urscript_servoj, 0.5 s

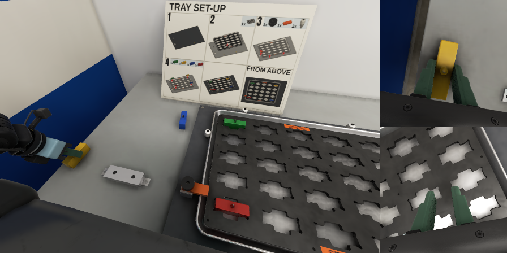R joints 25 73 25 125 -112 96 37, 436 -488 140, 48 -12 -87, -22 -98 1, 24. L joints 102 106 -88 134 -109 60 32, 360 460 19, 37 1 -93, -3 -100 -2, 25. Torso joints 404. Base. Camera 192 17 432, 66 15 -73, 22 -98 0
servoj([0.4381, 1.2775, 0.4414, 2.1768, -1.9475, 1.6759, 0.6401]) # right
rq_move(198) # right
servoj([1.7847, 1.8415, -1.5370, 2.3474, -1.8965, 1.0509, 0.5671]) # left
rq_move(197) # left
set_torso([0.404])
set_base([0.000, 0.000, 0.0000])

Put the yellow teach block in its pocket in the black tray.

servoj([0.4371, 1.2758, 0.4436, 2.1769, -1.9480, 1.6770, 0.6388]) # right
servoj([1.8012, 1.8523, -1.4883, 2.3573, -1.8456, 1.0967, 0.5495]) # left
rq_move(214) # left
set_base([0.000, 0.000, -0.0001])
